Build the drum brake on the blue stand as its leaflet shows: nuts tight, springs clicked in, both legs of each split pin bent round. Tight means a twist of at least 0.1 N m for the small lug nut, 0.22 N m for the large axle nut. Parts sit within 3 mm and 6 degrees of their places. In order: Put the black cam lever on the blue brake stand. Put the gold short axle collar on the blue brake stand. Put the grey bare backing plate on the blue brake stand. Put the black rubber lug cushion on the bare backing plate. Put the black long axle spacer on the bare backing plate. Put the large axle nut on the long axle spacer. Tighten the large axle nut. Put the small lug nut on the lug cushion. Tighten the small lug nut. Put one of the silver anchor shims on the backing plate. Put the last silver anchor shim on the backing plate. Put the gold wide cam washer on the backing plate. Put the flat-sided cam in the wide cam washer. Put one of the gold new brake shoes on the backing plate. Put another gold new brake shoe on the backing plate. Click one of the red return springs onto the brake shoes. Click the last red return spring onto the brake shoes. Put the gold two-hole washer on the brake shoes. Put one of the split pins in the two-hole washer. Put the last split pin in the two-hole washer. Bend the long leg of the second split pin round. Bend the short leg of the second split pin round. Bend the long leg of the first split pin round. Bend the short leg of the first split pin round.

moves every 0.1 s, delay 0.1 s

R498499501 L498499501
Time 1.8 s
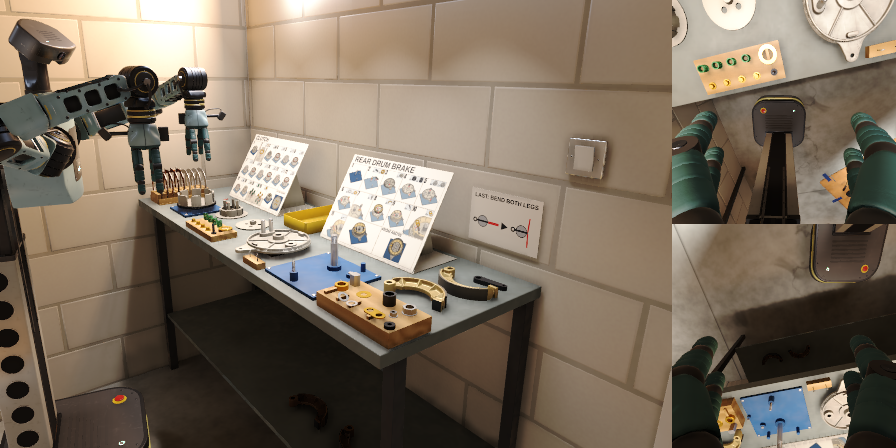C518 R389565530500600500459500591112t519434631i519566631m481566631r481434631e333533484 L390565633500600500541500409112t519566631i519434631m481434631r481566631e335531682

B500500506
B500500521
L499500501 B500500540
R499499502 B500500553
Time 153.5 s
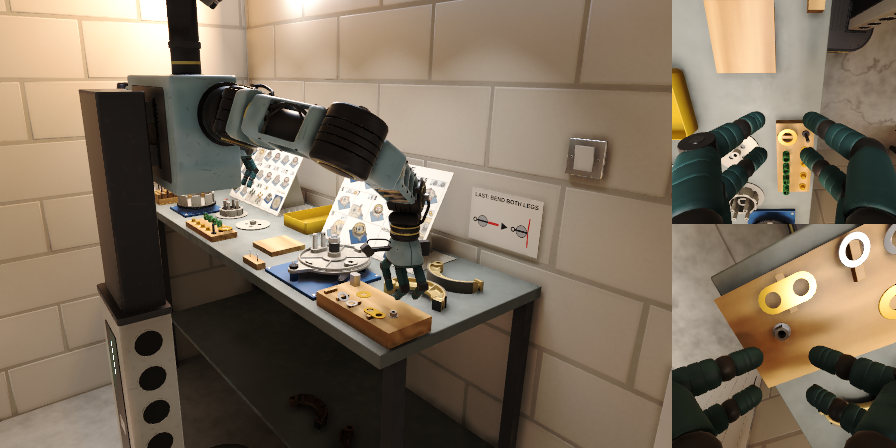C518 R530618491500600500477500597024t519482609i519522610m481522610r481478610e500529429 L421587631499600500419500441032t519524631i519476631m481476631r481523631e345524632

Rt500503499i500497498m500497498r500503498
Rt500506496i500492495m500492495r500508495
Rt500502499i500498499m500497499r500503499
R499502499t500503499i500494498m500494498r500506498
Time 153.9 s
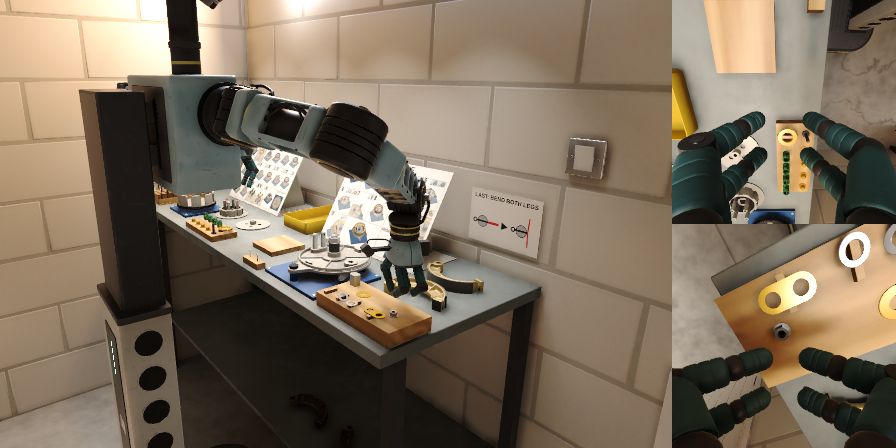C518 R530618491500600500477500597014t519486607i519516607m481516607r481484607e500529429 L421587631499600500419500441032t519524631i519476631m481476631r481523631e345524632

R499508498500502500500t500497502i500500502m500500502r500500502
R500514498500503500500i500501502m500501502r500499502
R500518498
R500519498500502500500
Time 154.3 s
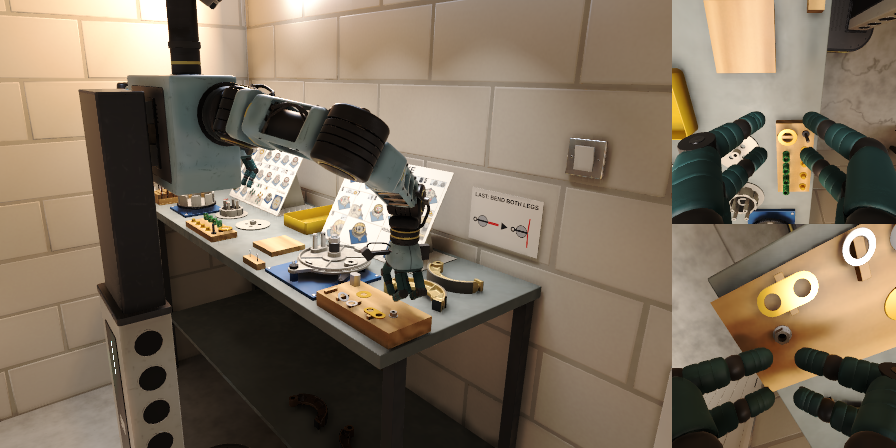C518 R531622491500600500479500598016t519484609i519516608m481516609r481484609e501530430 L421587631499600500419500441032t519524631i519476631m481476631r481523631e345524632

R499520499
R499517499
hold
hold
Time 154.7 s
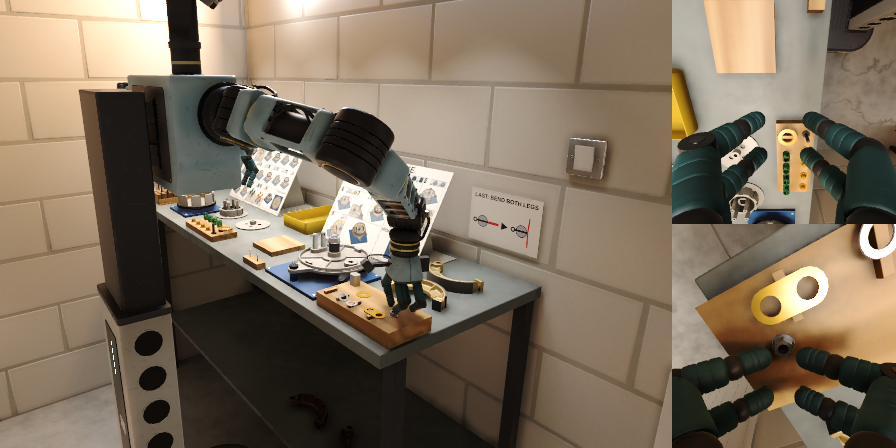C518 R531627490500600500480500598017t519484609i519517609m481516609r481484609e502531432 L421587631499600500419500441032t519524631i519476631m481476631r481523631e345524632

hold
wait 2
R499502500
R499504500
R499506500
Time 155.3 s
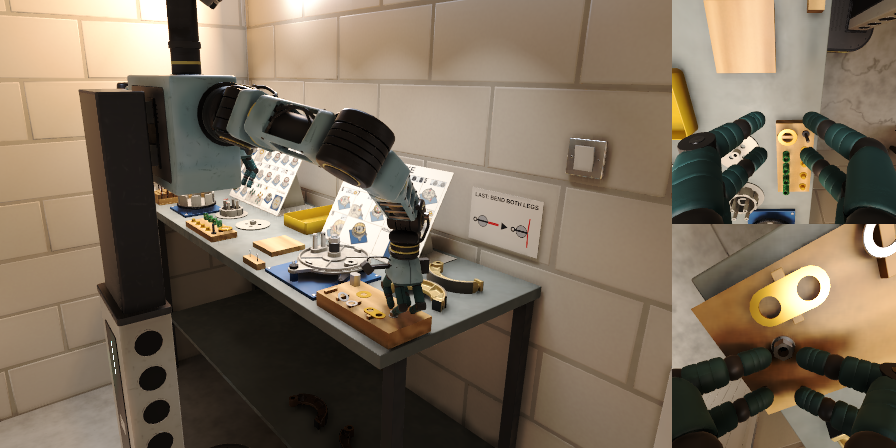C518 R531628491500600500480500598017t519484609i519517609m481516609r481484609e503532432 L421587631499600500419500441032t519524631i519476631m481476631r481523631e345524632

R499507499
R500507499
R500507499
hold
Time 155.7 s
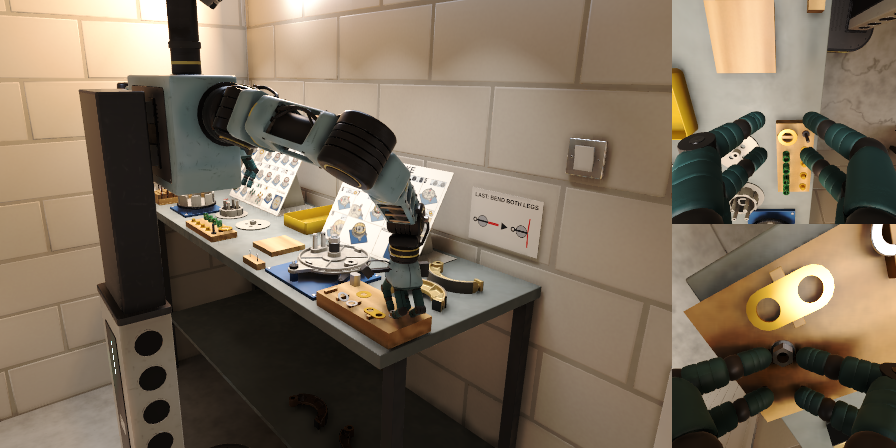C518 R531630490500600500480500598017t519484609i519517609m481516609r481484609e503532433 L421587631499600500419500441032t519524631i519476631m481476631r481523631e345524632

R499499500
Ri500500501m500501501
Rt500500501r500499501
hold
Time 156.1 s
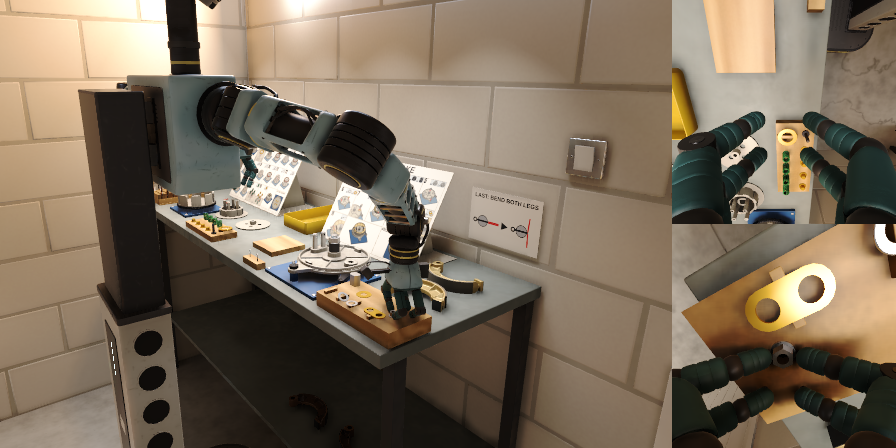C518 R531630491500600500480500598017t519484609i519516609m481516609r481484609e503532433 L421587631499600500419499441032t519524631i519476631m481476631r481523631e345524632

hold
R499500499
hold
Rt500499500
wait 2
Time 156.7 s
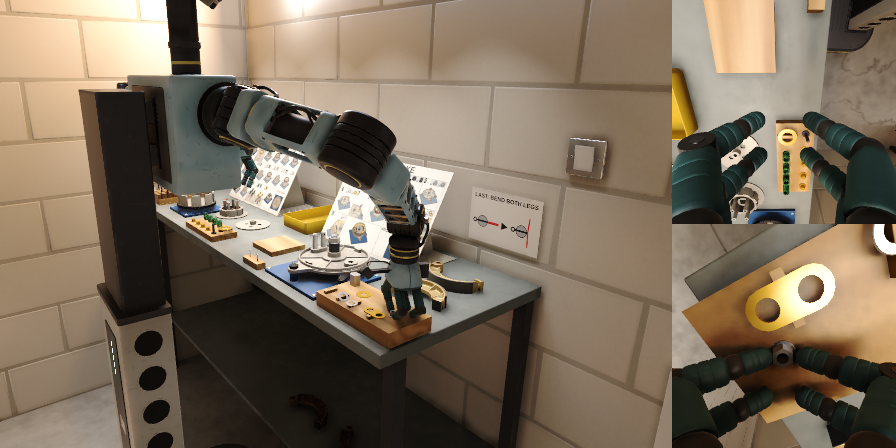C518 R531630490500600500480500598017t519483609i519516609m481517609r481483609e503532433 L421587631499600500419500441032t519524631i519476631m481476631r481523631e345524632

R499501499
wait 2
Rt500505500i500495500m500495500r500505500
hold
Rt500505500i500495500m500495500r500505500
Rt500499500i500501500m500495500r500505500
R500501500t500499500i500501500m500495500r500505500
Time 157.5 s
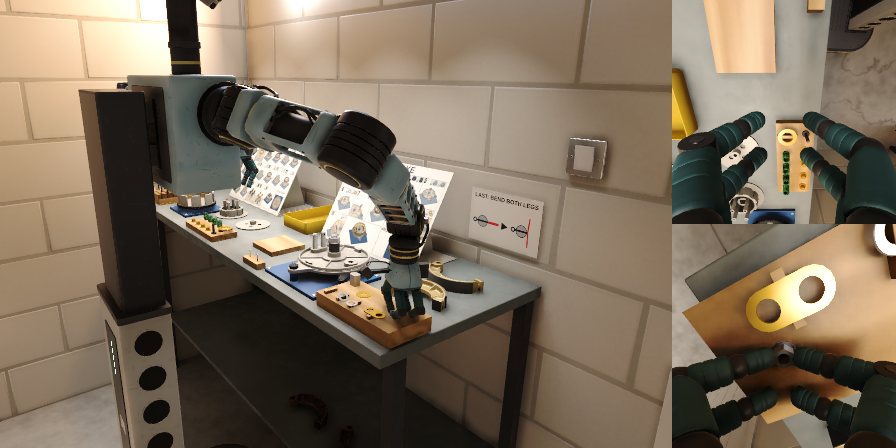C518 R530630490500600500480500598010t519487609i519513609m481512609r481488609e503532433 L421587631499600500419500441032t519524631i519476631m481476631r481523631e345524632

Rm500495500r500505500
R500500500m500495500r500505500
Rt500501499i500499499m500499499r500500499
Rt500503498i500495497m500498497r500502497
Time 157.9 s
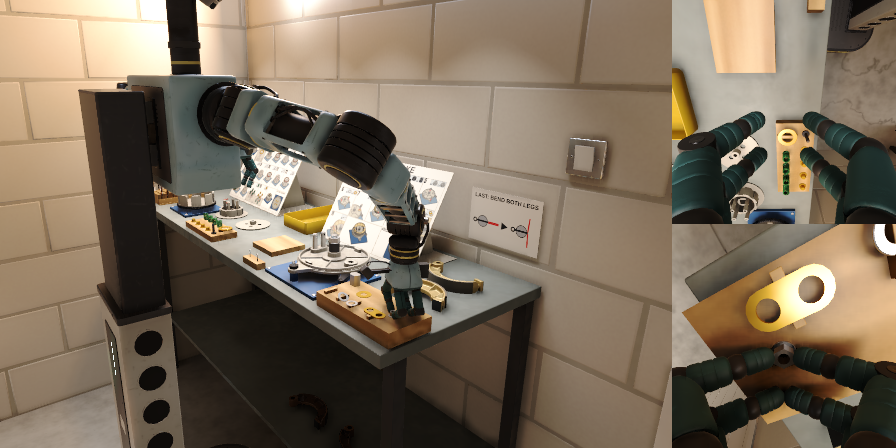C518 R531630490500600500480500598012t519486609i519514609m481507609r481493609e503532433 L421587631500600500419500441032t519524631i519476631m481476631r481523631e345524632

Rt500505497i500492495m500495495r500505495
R499500499t500505497i500492495m500494495r500506495
Rr500506496
hold
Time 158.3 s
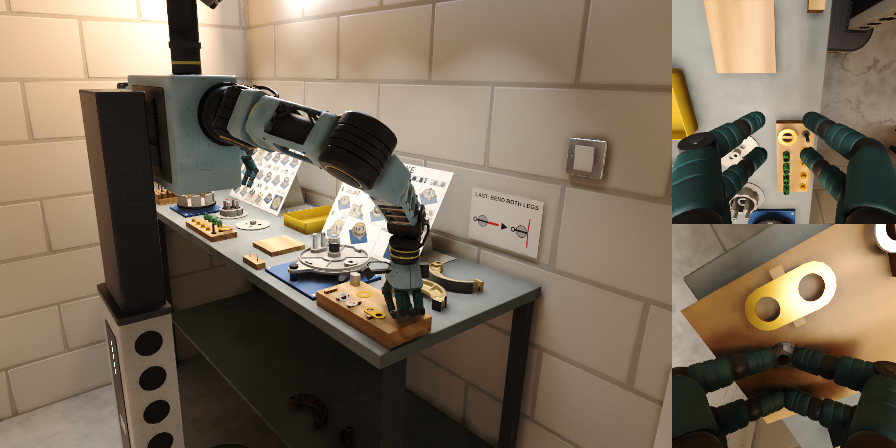C518 R531630490500600500480500598009t519487608i519513608m481506607r481494607e503532433 L421587631499600500419500441032t519524631i519476631m481476631r481523631e345524632

R499500500
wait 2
R499486500
R498473500500499500500
R494463504500494500500
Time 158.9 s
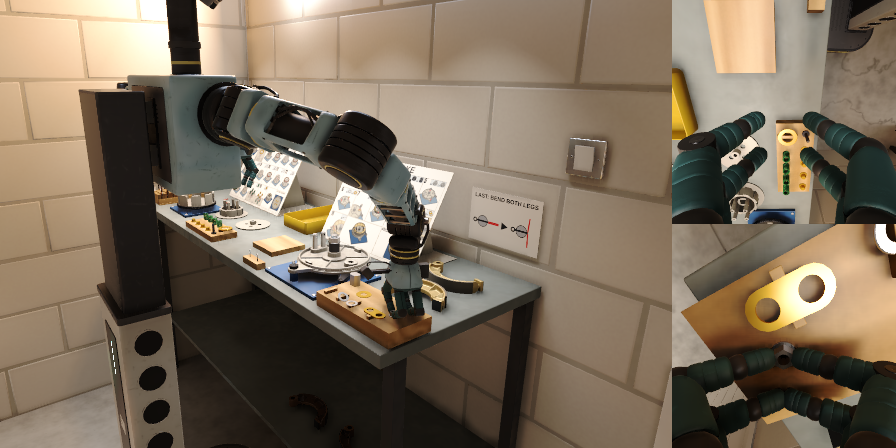C518 R531628491500600500480500598009t519487608i519513608m481506607r481494607e502531432 L421587631499600500419500441032t519524631i519476631m481476631r481523631e345524632

R488463509500487500500
R478471518500475500500
R471480527500465500500
R465489532500457500500
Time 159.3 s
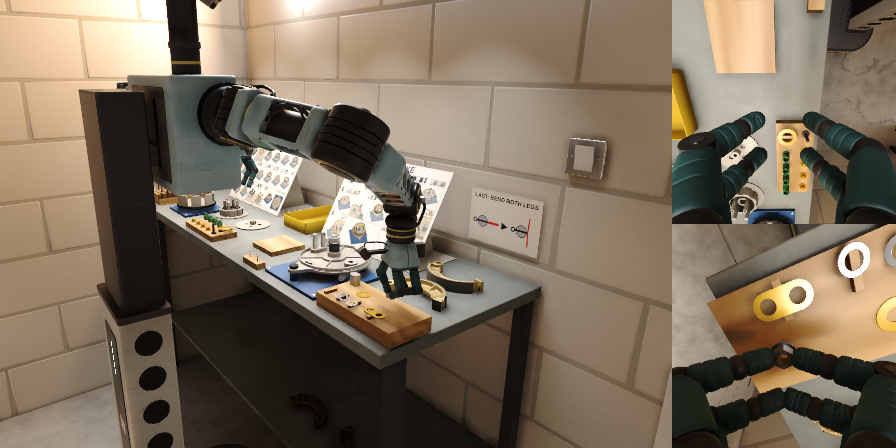C518 R527618494500600500464500593009t519487608i519513608m481506607r481494607e501529430 L421587631499600500419500441032t519524631i519476631m481476631r481523631e345524632

R462494535500454501500
R461497535500453501500
R460498535500453500500
R460498535500453500500
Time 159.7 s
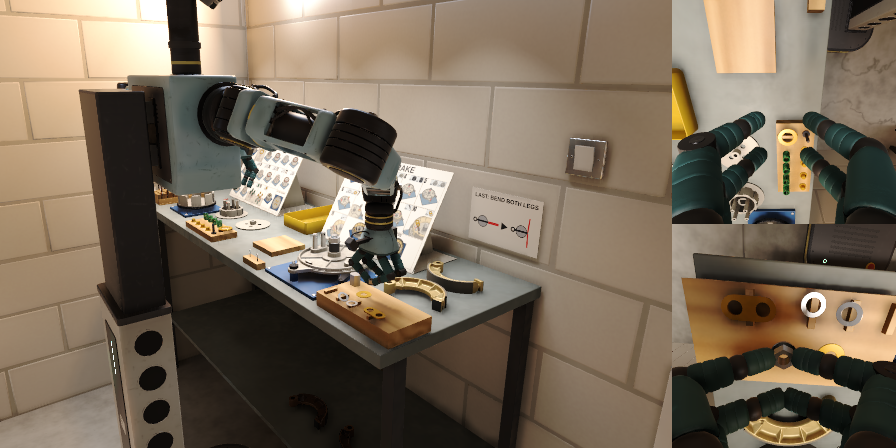C518 R515616505500600500424500565009t519487608i519513608m481506607r481494607e506533436 L421587631499600500419499441032t519524631i519476631m481476631r481523631e345524632

R461498535500453500500e521512531
R461499535500453500500e522511534
R462499535500453500500
R461499535500454501500
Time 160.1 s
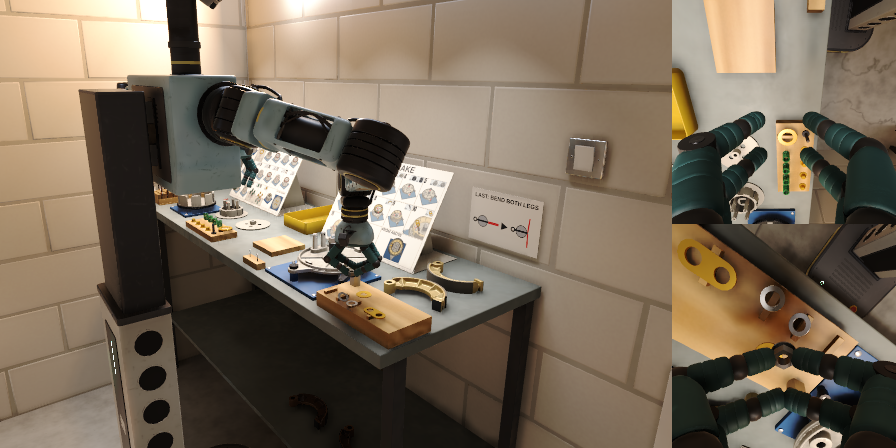C518 R503615516500600500402500518009t519487608i519513608m481506607r481494607e512537446 L421587631499600500419500441032t519524631i519476631m481476631r481523631e345524632

R461498534500454501500
R461498534500454501500
R461498534500453500500
R461499535501453500500
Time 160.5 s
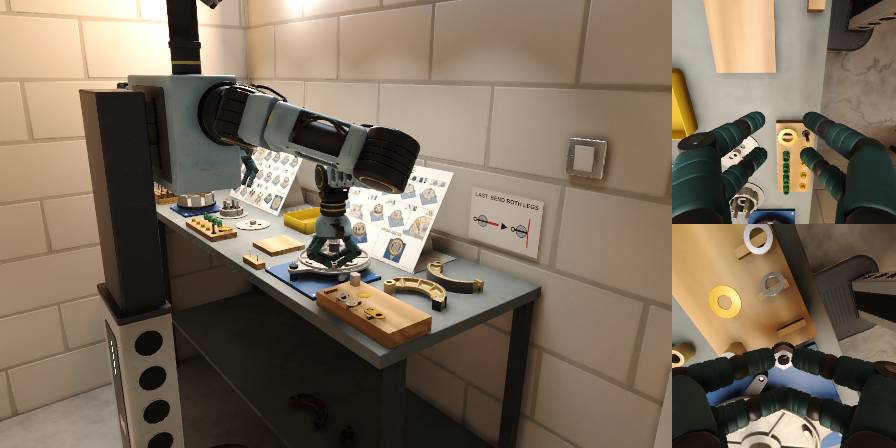C518 R491615528500600499405500468009t519487608i519513608m481506607r481494607e518541461 L421587631499600500419500441032t519524631i519476631m481476631r481523631e345524632

R461499535501453500500
R461499535501454501500
R461499534500454501500e501504561
R461501534500453501500
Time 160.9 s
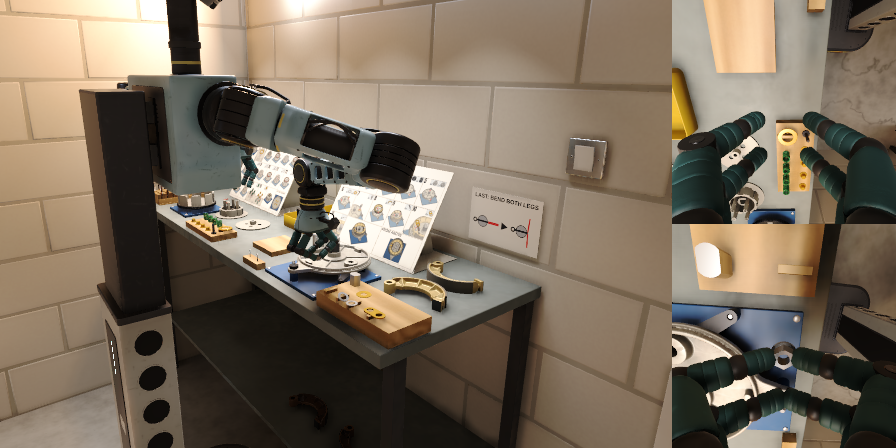C518 R477615540500600499439499421009t519487608i519513608m481506607r481494607e520544479 L421587631499600500419500441032t519524631i519476631m481476631r481523631e345524632

R462503533501454500500
R465507530501458500500
R471510525501465500500
R481508516501477500500
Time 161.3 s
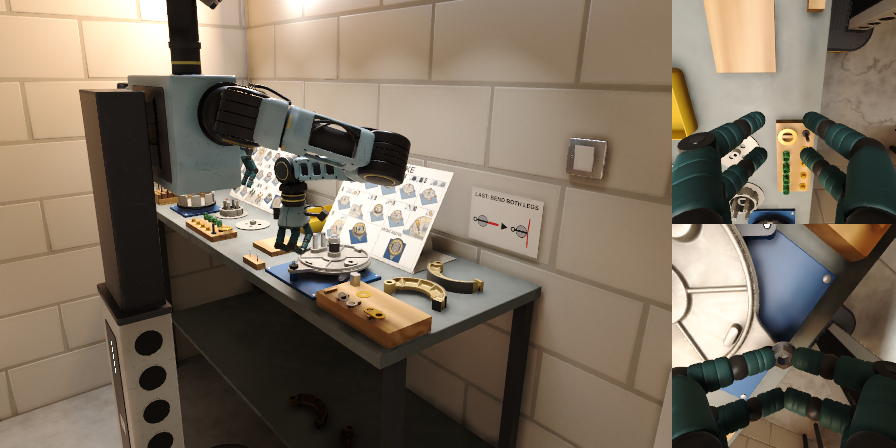C518 R467616550500600499477499403009t519487608i519513608m481506607r481494607e517546497 L421587631499600500419499441032t519524631i519476631m481476631r481523631e345524632

R490505507
hold
hold
hold
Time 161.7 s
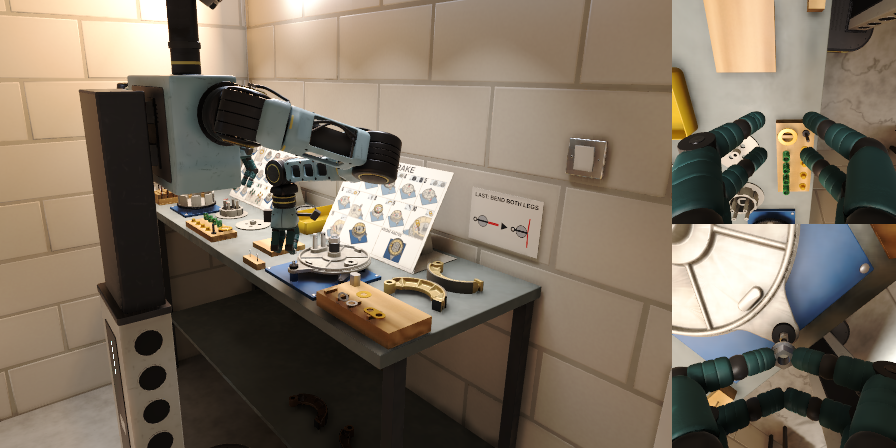C518 R464618553501600499492500400009t519487608i519513608m481506607r481494607e516546500 L421587631500600500419500441032t519524631i519476631m481476631r481523631e345524632

hold
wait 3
R500500498
hold
hold
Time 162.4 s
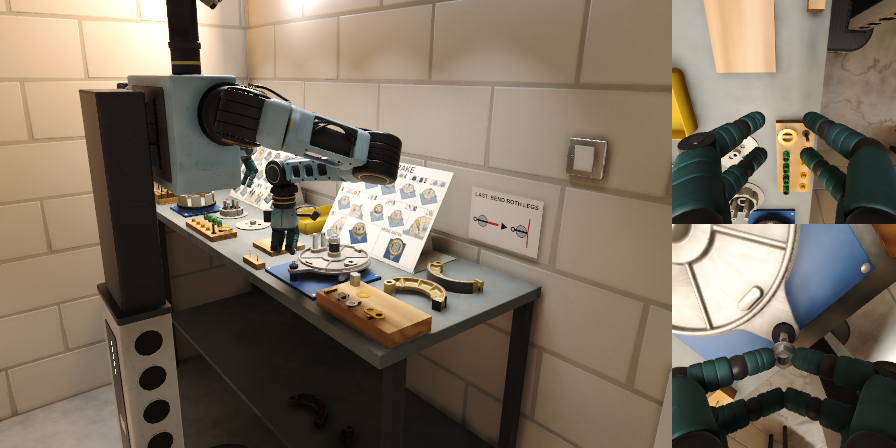C518 R464618553501600500492500400009t519487608i519513608m481506607r481494607e516546500 L421587631500600500419500441032t519524631i519476631m481476631r481523631e345524632

R500501498
R501503498
R501505498
R501506498
R500507499
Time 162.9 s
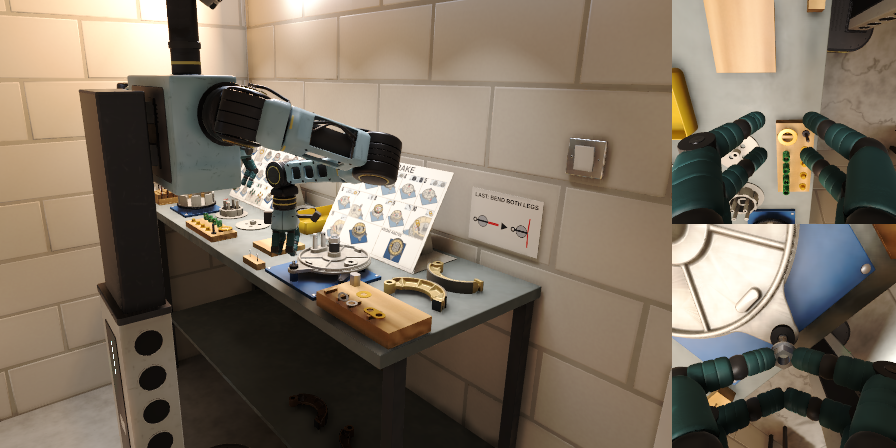C518 R464619553500600500492500400009t519487608i519513608m481506607r481494607e516547500 L421587631500600500419500441032t519524631i519476631m481476631r481523631e345524632

R500507499
R500507499500500500500
R500507499
R500507498
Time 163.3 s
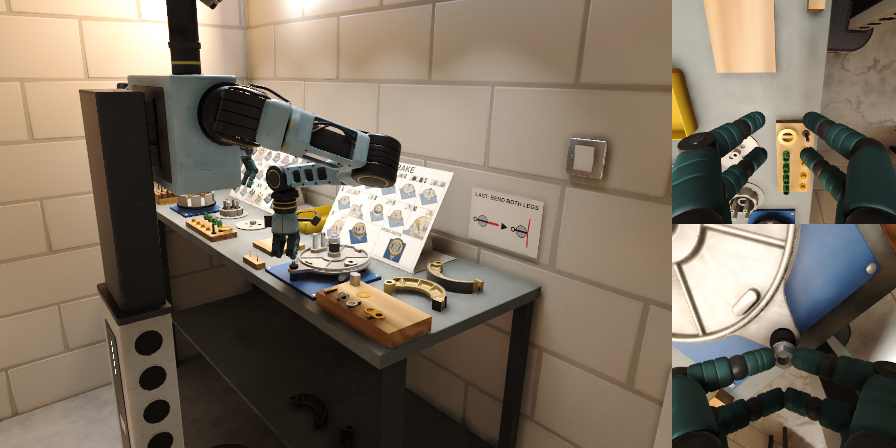C518 R464622553500600499492500400009t519487608i519513608m481506607r481494607e516548500 L421587631500600500419500441032t519524631i519476631m481476631r481523631e345524632

R500507498
R500507498
R500507499
R500506499
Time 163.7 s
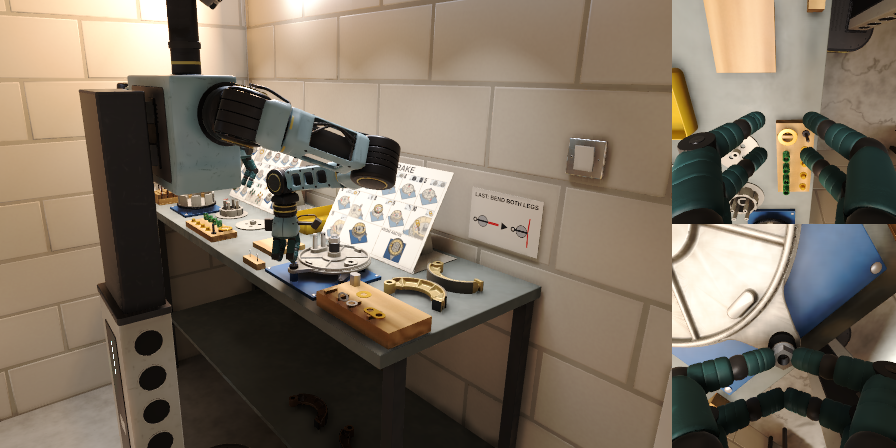C518 R464624553500600499492499400009t519487608i519512608m481506607r481494607e515549500 L421587631500600500419500441032t519524631i519476631m481476631r481523631e345524632

hold
hold
R500500498
hold
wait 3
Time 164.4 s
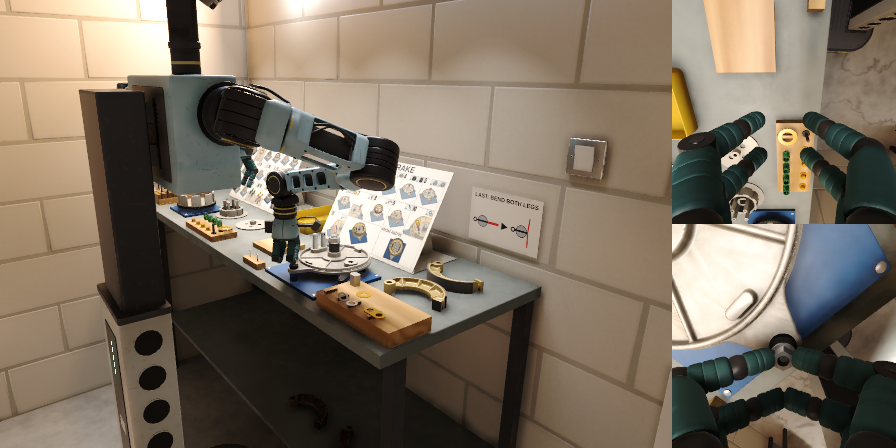C518 R464625553501600499492499400011t519486609i519513608m481507608r481493608e515549500 L421587631500600500419500441032t519524631i519476631m481476631r481523631e345524632

hold
Rt500503499i500495498m500497498r500503498
Rt500501500i500499500m500499500r500501500
Rt500498500i500502500m500502500r500498500
Rt500496500i500504500m500504500r500496500
Rt500495500i500506500m500508500r500492500
Rt500494500m500509501r500491501
R499499499t500498500i500502500m500508501r500492501
Rt500501500
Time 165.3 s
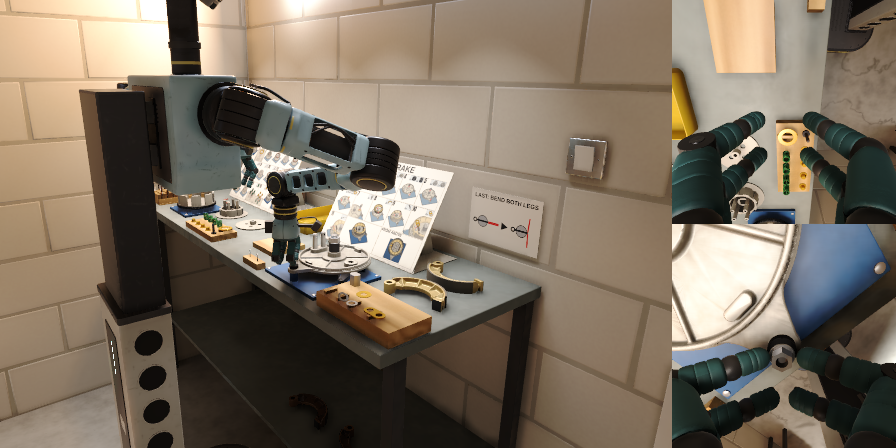C518 R464625552500600499492500400022t519480608i519518609m481514608r481486608e515549500 L421587631500600500419500441032t519524631i519476631m481476631r481523631e345524632

R499498499
R500496499t500501501i500500501
R500491499500499501500
R500486498500496504500
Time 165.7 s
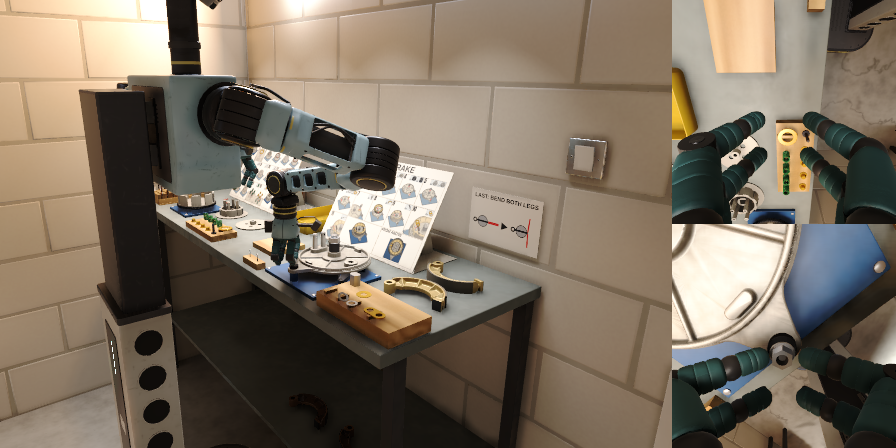C518 R464624553500600499492500400020t519482609i519518609m481518609r481482609e515549500 L421587631500600500419500441032t519524631i519476631m481476631r481523631e345524632

R499482498500493507500
R499480497501491509500
R499481497501492508500
R500487498501494506500
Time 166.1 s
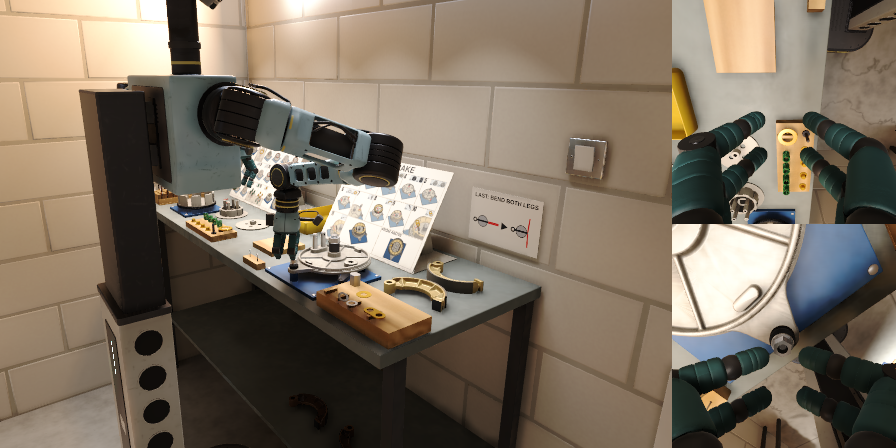C518 R464618552492600500501500400020t519482609i519518609m481518609r481482609e517546497 L421587631500600500419500441032t519524631i519476631m481476631r481523631e345524632

hold
R500497499
hold
hold
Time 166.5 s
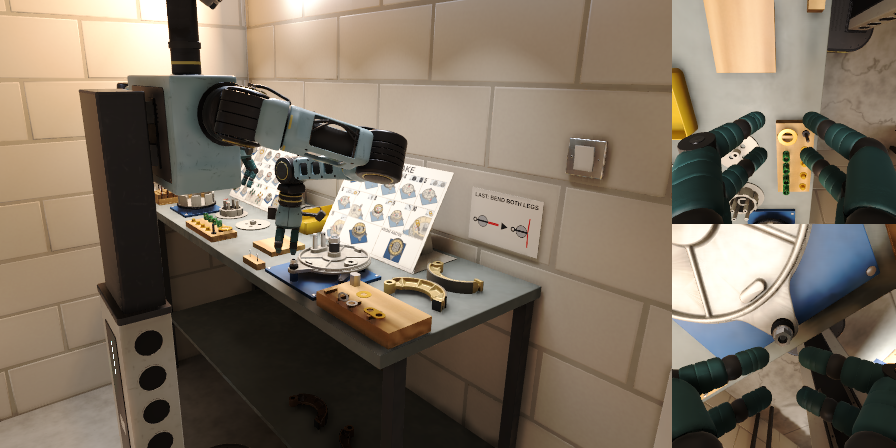C518 R464616552490599500503500400020t519482609i519518609m481518609r481482609e518545495 L421587631500600500419500441032t519524631i519476631m481476631r481523631e345524632

hold
Rt500497504i500503504m500503505r500497505
Rt500486515i500514515m500515516r500485516
Rt500470521i500532521m500533522r500467522
Rt500460516i500538517m500538517r500462517
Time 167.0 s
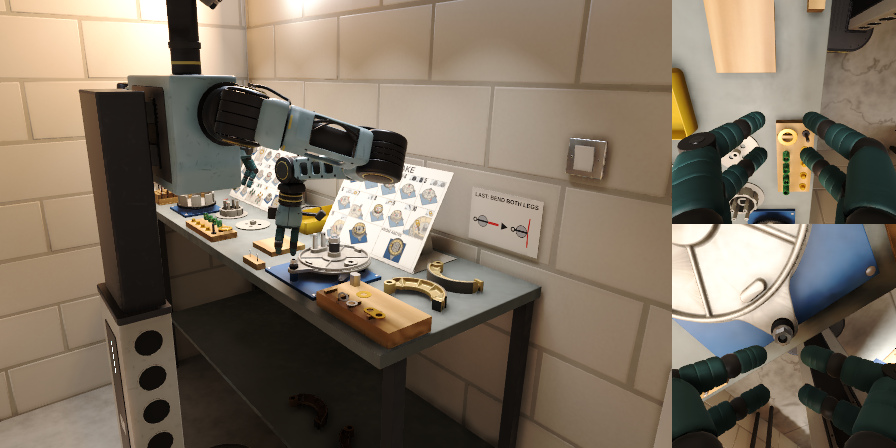C518 R464616552490599500503500400037t519473620i519526619m481526619r481474619e518545495 L421587631500600500419500441032t519524631i519476631m481476631r481523631e345524632

Rt500467506i500532508m500532508r500468508
Rt500482500i500518502m500518502r500482502
Ri500511500m500511500r500489500
Rt500498500
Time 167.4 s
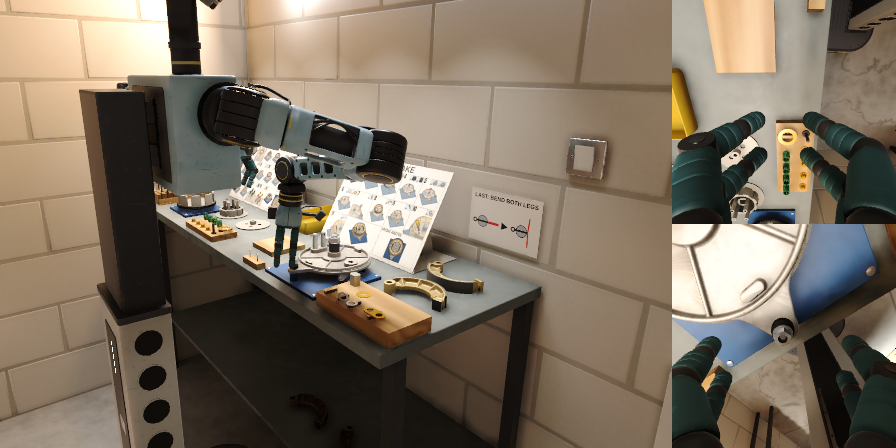C518 R464616552490599500503500400111t518435631i519562632m481562632r481438632e518545495 L421587631500600500419500441032t519524631i519476631m481476631r481523631e345524632

Rt500501500i500499499m500500499r500500499
R500501499500501500500t500513500i500489499m500489499r500511499
R500502499500503500500
R500503499500504500500t500512500i500489500m500489500r500511500
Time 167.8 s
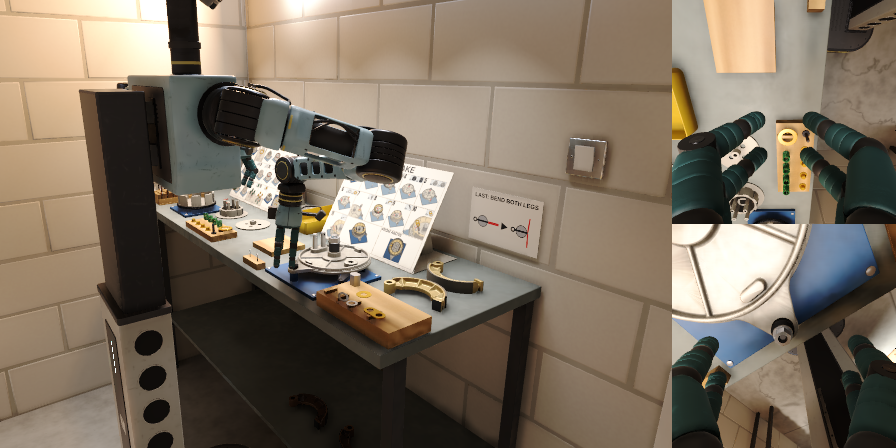C518 R464616552490599500503500400101t518442631i519559631m481559631r481441631e518545495 L421587631500600500419500441032t519524631i519476631m481476631r481523631e345524632

R500503499500504500500t500512500i500488500m500488500r500512500
R500503500500505500500t500512500i500488500m500488500r500512500
R500503500500505500500t500512500i500488500m500489500r500512500
R499503500500505500500t500512500i500488500m500489500r500511500
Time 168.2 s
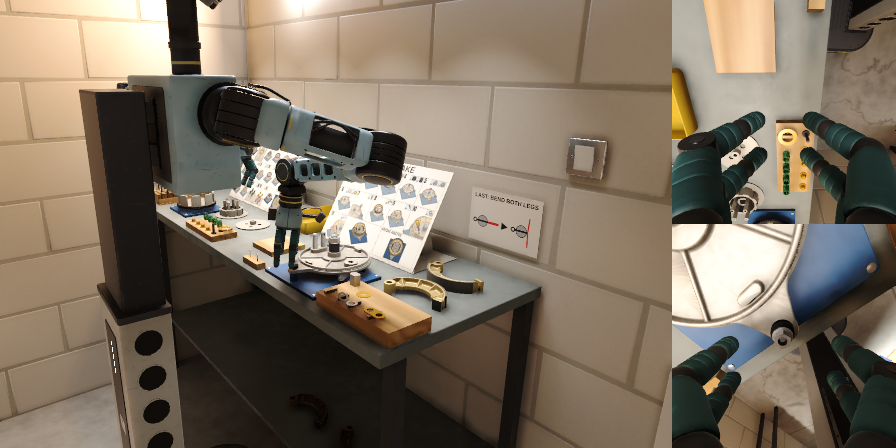C518 R464618552489599500497500400069t519459631i519544631m481544631r481456631e518546495 L421587631500600500419500441032t519524631i519476631m481476631r481523631e345524632

R499503499500505500500t500512500i500488500m500488500r500512500
R500503499t500512500i500488500m500488500r500512500
R500502499t500512500i500488500m500488500r500512500
Rt500511500i500488500m500488500r500512500
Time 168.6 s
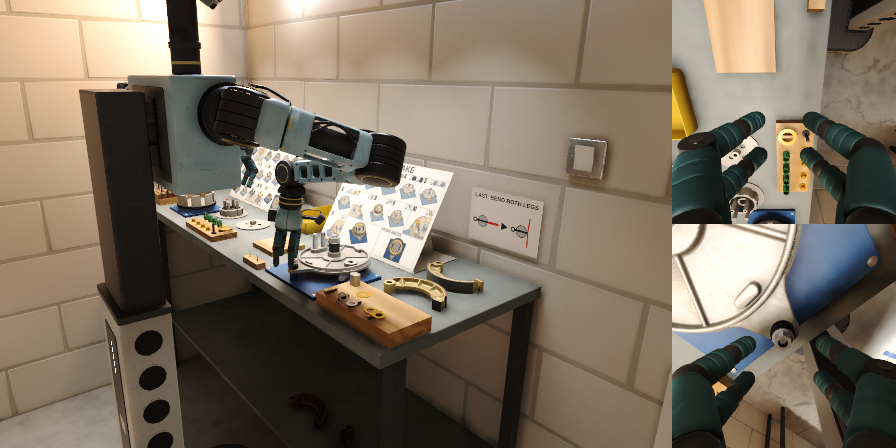C518 R464619553489599500493500400044t519472631i519532631m481533631r481467631e517547495 L421587631500600500419500441032t519524631i519476631m481476631r481523631e345524632

Rt500505500i500489500m500488500r500511500
Rt500503500i500495500m500494500r500506500
Rm500498500r500502500
Rt500502500i500498500m500498500r500502500
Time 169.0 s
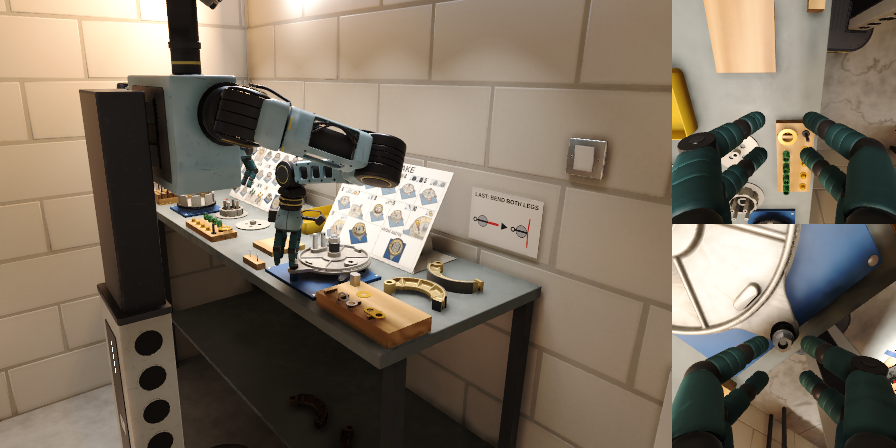C518 R464619553489599500493500400025t519480631i519522631m481522631r481478631e517547495 L421587631500600500419500441032t519524631i519476631m481476631r481523631e345524632

Rt500505500i500495500m500494500r500506500
R500499499500501500500t500505500i500495500
Rt500505500i500495500m500494500r500506500
R500500499500502500500t500505500i500495500m500494500r500506500
R500500499501503500500i500495500
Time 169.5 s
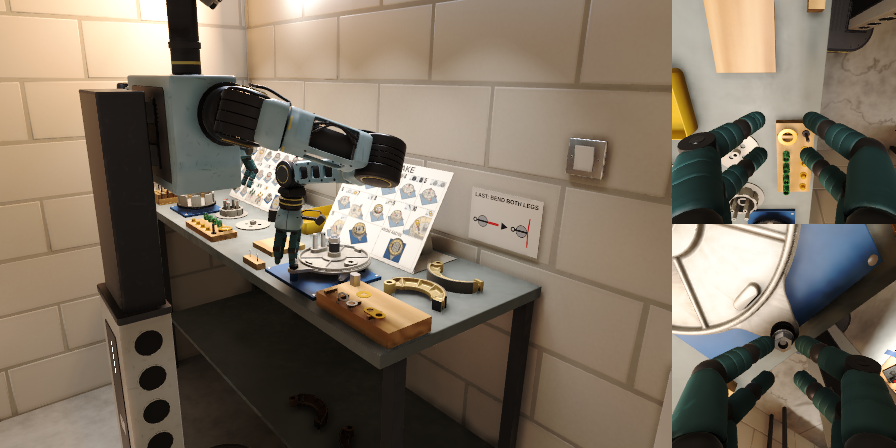C518 R464619553489599500492500400014t519486631i519516631m481515631r481485631e517547495 L421587631500600500419500441032t519524631i519476631m481476631r481523631e345524632

R500500500501509500500t500503498i500496498m500496498r500504498
R500500501501520500500t500505497i500492496m500493496r500507496
R501500503500535500500
R503499505500551500500t500507498i500492497m500493498r500506498
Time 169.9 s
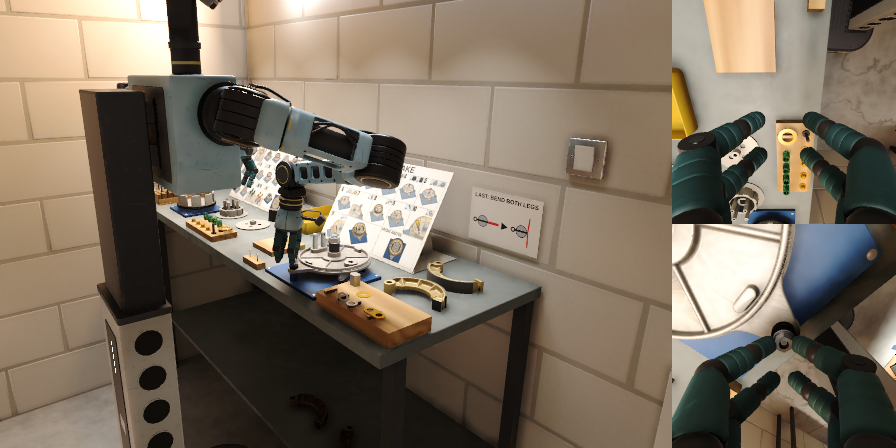C518 R464619554490599503474500403010t518487630i519513630m481508628r481492628e517548494 L421587631500600500419500441032t519524631i519476631m481476631r481523631e345524632

R505499506500564500500m500496499
R507499506500571500500
R508500505500575500500i500492497
R509500503500576500500
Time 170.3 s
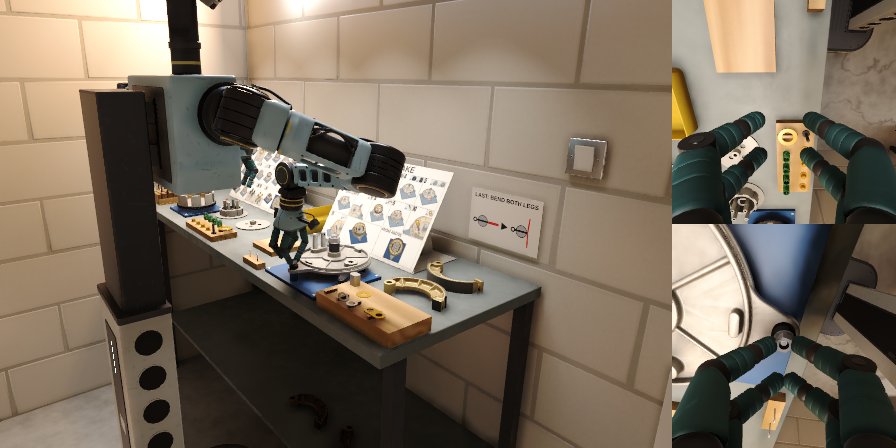C518 R466619556494599509417500445010t518487631i519513630m481506629r481493629e515553491 L421587631500600500419500441032t519524631i519476631m481476631r481523631e345524632

R510500501500576499500
R510499498501576499500
R510499496501576499500
R509499494501576500500
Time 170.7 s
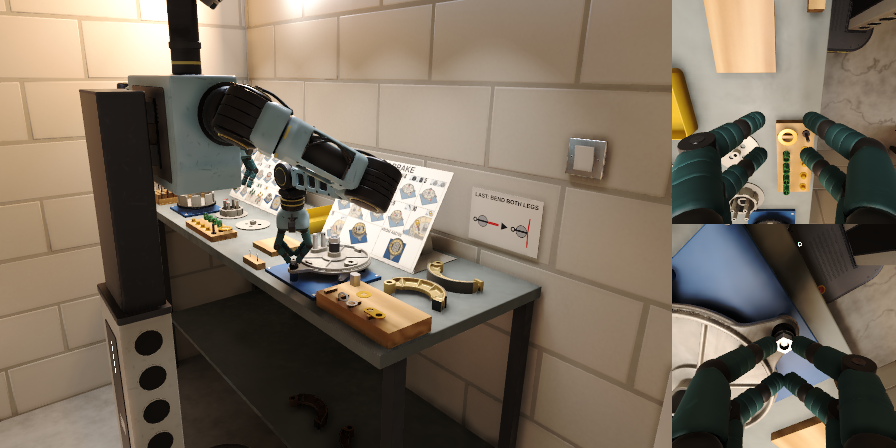C518 R469619557502599510401500514010t518488631i519513630m481506629r481493629e512560489 L421587631500600500419500441032t519524631i519476631m481476631r481523631e345524632

R508500492501576500500
R507500490500576500500
R505500489500577500500e484521496
R503499488500577500500
